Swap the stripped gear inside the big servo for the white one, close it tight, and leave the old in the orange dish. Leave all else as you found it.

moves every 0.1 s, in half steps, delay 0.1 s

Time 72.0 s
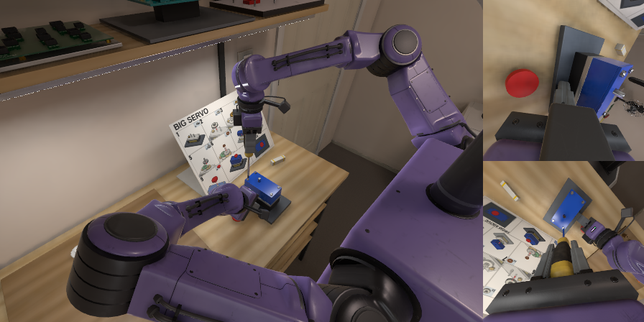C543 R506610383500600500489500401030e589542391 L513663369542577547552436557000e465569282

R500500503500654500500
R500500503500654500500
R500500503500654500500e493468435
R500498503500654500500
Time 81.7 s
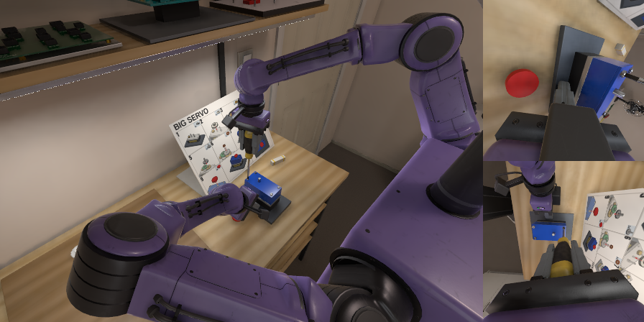C543 R506612383500600501404500529030e586534373 L513663369542577547552437557000e465569282

R497506503499340499500e510528576
R497506503497338500500
R499506501497338500500
R499506501497338500500e506544572
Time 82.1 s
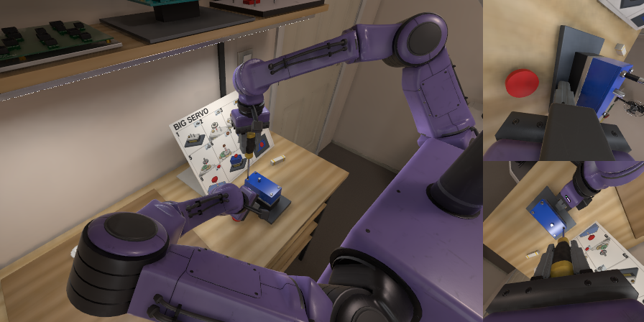C543 R506612383500600501415500448030e588538384 L513663369542577547552437557000e465569282

R499506501499338499500
R499506501499338499500e500552566
R499506501497338497500
R499506501497338497500e497558561
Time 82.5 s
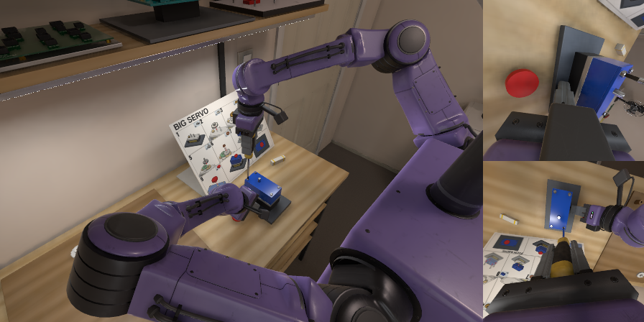C543 R506612383500600501484501401030e588544393 L513663369542577547552437557000e465569282

R499506501499338499500
R500506500499338499500
R500506500499338499500e494562544
R500506500499338499500
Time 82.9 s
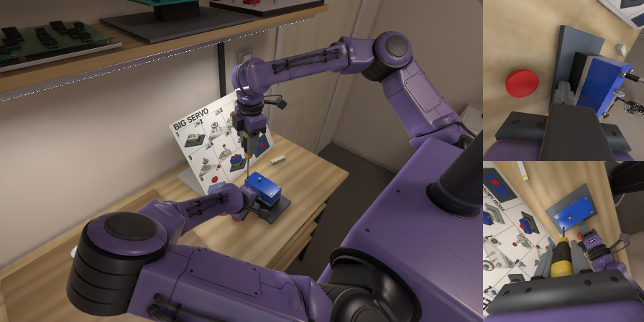C543 R506612383500600501564501423030e588552401 L513663369542577547552437557000e465569282

R501506501499338499500e491568538
R501506501499338499500
R501506501499338499500e489568531
R500506503499338499500
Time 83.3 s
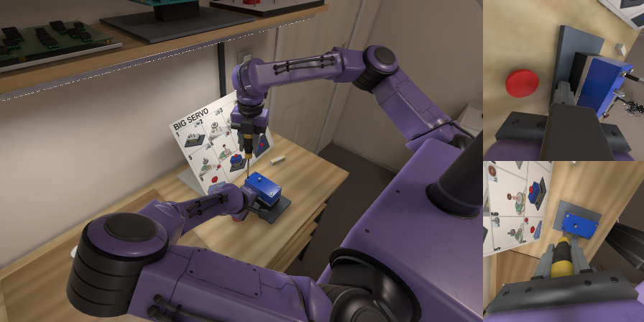C543 R506612383500600501600500498030e587562406 L513663369542577547552437557000e465569282

R500506503499338499500e486570523
R500506503499338499500
R500506503499336499500e486568514
R500506503499336499500
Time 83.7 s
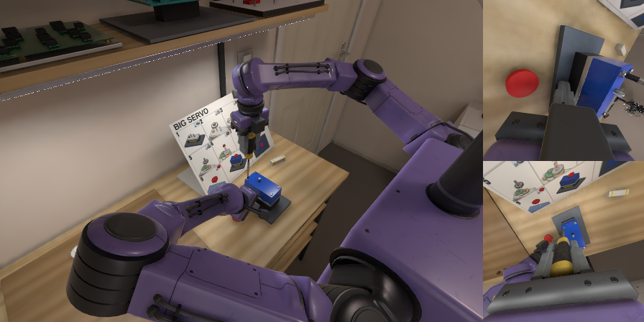C543 R506612383500600500567500574030e585571409 L513663369542577547552436557000e465569282

R500506503500338500500e482574507
R500506503500338500500
R500506503499338501500
R500506506497338500500
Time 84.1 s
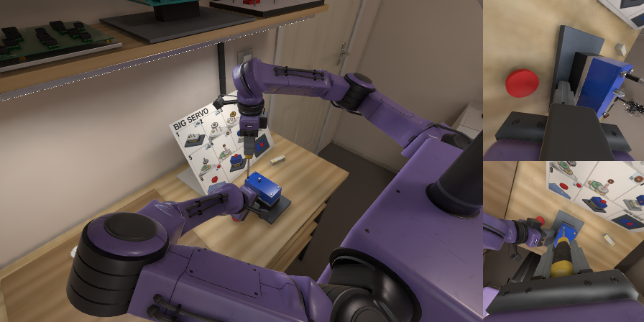C543 R506612383500600501487499599030e582581410 L513663369542577547552436557000e465569282

R499506504497346500500
R500506503500386500500
R499506501500432500500
hold
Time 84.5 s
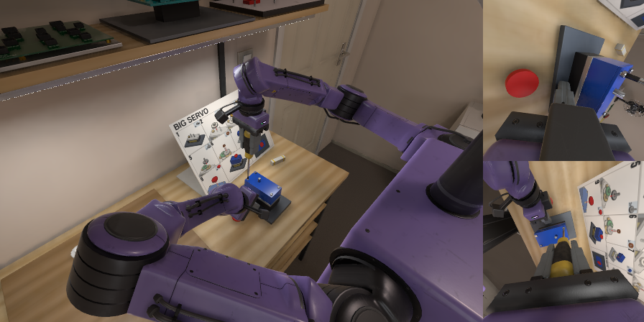C543 R506612383500600500424500564030e580587409 L513663369542577547552437557000e465569282

hold
hold
hold
R499494501
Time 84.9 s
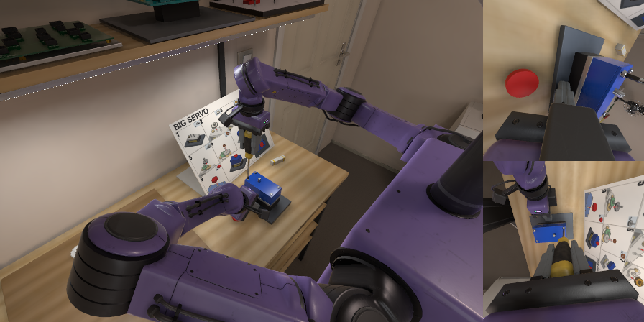C543 R506612383500600500419500558030e580588409 L513663369542577547552437557000e465569282

R499484501500506500500
R499482501500546500500
R499486501500594500500
R499494501500632500500
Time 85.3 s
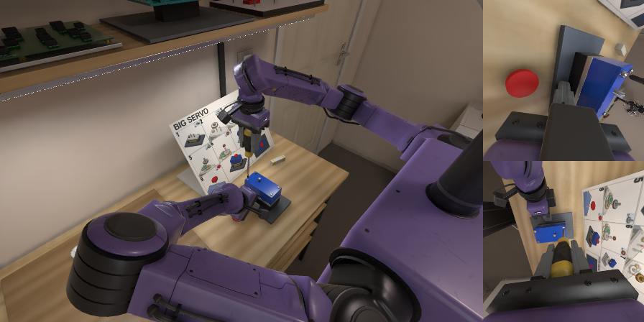C543 R506610383500600500430500572030e580583409 L513663369542577547552437557000e465569282

R500498503499652501500e521438504
R500498503499658501500
R500500503499660501500e520440497
R500500503500660500500
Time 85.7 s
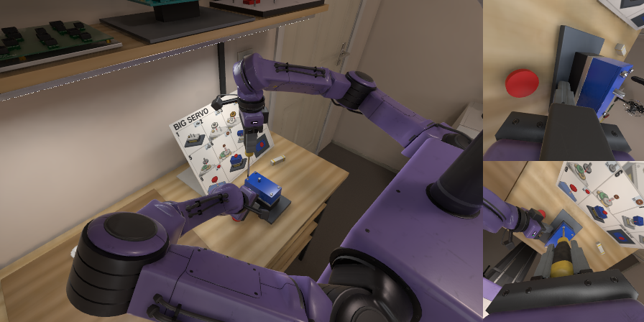C543 R506609383500600500505500600030e584574409 L513663369542577547552437557000e465569282

R499500501500660500500e515438487
R497500503500660500500
R499498501500660500500e514440480
R500500503500660500500
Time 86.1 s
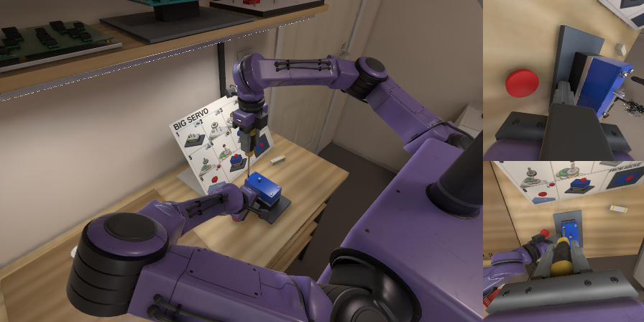C543 R506609383500600500578500562030e586564407 L513663369542577547552437557000e465569282

R500500503500660500500e512440473
R500500503500662500500
R500500503500662500500e508442466
R500498503500662500500
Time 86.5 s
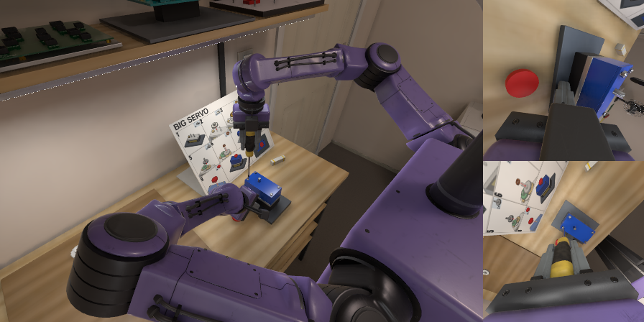C543 R507609383500600500598500481030e588554402 L513663369542577547552437557000e465569282

R499498504501660499500
R497498503500660500500e503446453
R499500504500660500500
R500500503500660500500
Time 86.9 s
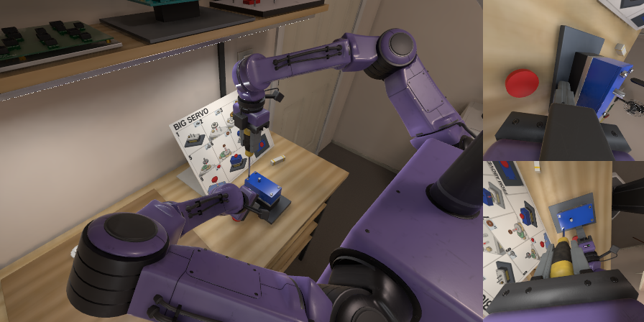C543 R506609383500600500550500413030e589546395 L513663369542577547552436557000e465569282

R500500503500662500500e500454445
R500500503500662500500
R500500503500662500500
R500500503500660500500e494464436
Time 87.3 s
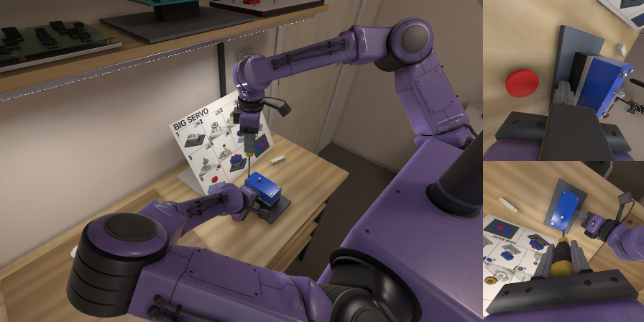C543 R507609383500600500467500406030e589539386 L513663369542577547552437557000e465569282

R500498503500660500500
R497498503500660500500
R497498503500660500500
R497500503500660500500e487482432
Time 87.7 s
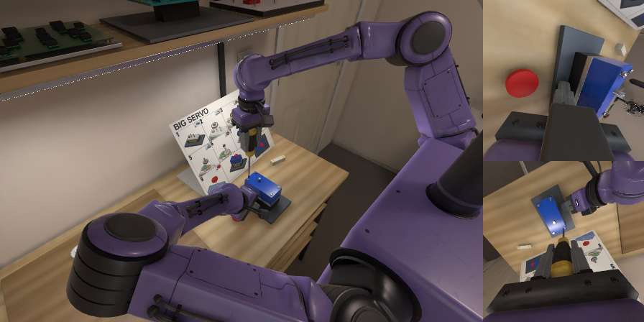C543 R507609383500600500407500463030e587534375 L513663369542577547552437557000e465569282

R499500504501662501500e492488451
R500500503500662500500e497494472
R500500503500654500500
R500500503500612500500e494496478
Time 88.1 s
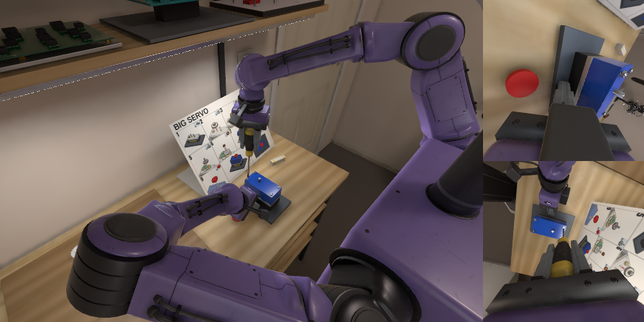C543 R507609383500600500411500546030e586532369 L513663369542577547552437557000e465569282

R499500501500566500500
hold
R499500501500510500500
hold
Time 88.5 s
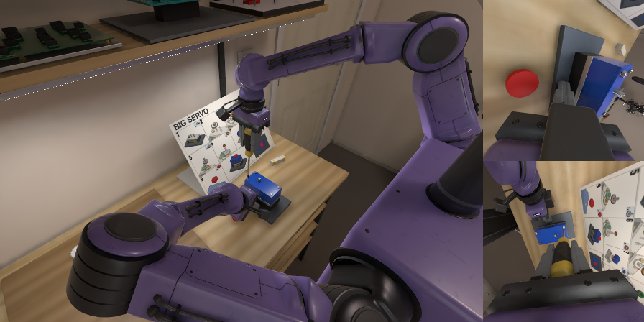C543 R507609383500600500428500569030e586532367 L513663369542577547552437557000e465569282

hold
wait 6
R499512501
R500522503500492500500
R499522501500452500500
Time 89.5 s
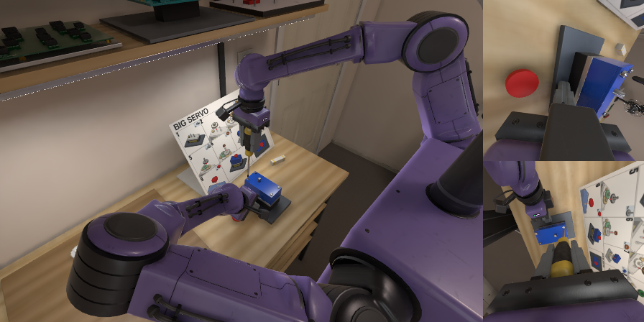C543 R506610383500600500428500569030e585532367 L513663369542577547552437557000e465569282

R497514503500406500500
R497506503500368500500e510516562
R497506503500350500500
R497506503499342499500
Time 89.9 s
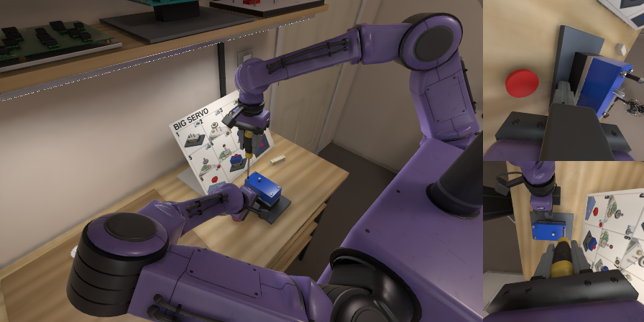C543 R506611383500600501404500529030e586534374 L513663369542577547552437557000e465569282

R497506503499340499500e509530578
R497506503499338499500
R497506503497338500500
R497506503497338500500e506544572
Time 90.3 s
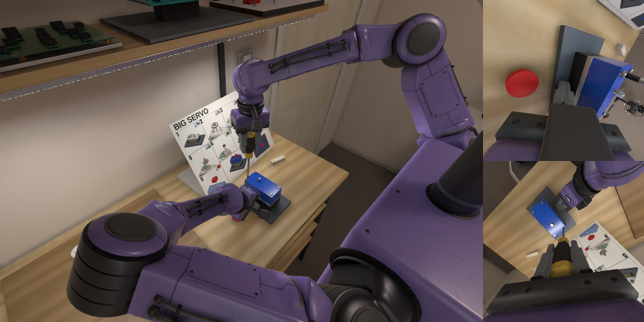C543 R506611383500600501415501448030e588538385 L513663369542577547552437557000e465569282

R497506503497338500500
R499506501499338499500e501554565
R499506501499338499500
R499506501499338499500
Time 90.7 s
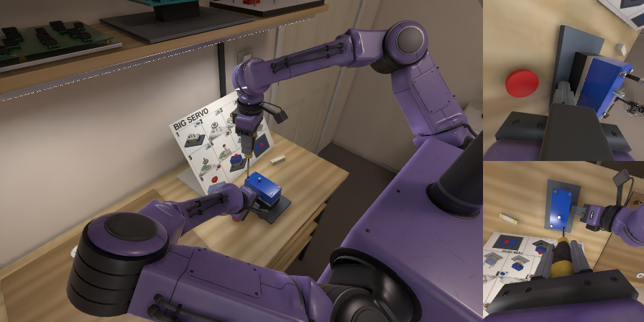C543 R506611383500600501484501401030e588545394 L513663369542577547552437557000e465569282

R499506501499338499500e495558551
R499506501499338499500
R499506501499338499500e493564545
R500506500499338499500
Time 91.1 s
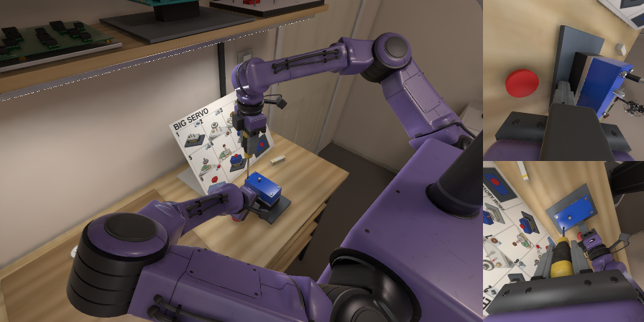C543 R506611383500600500564500423030e588553401 L513663369542577547552437557000e465569282

R501506501499338499500e491566538
R501506501499338499500
R501506501499338499500e489568529
R500506503499338499500
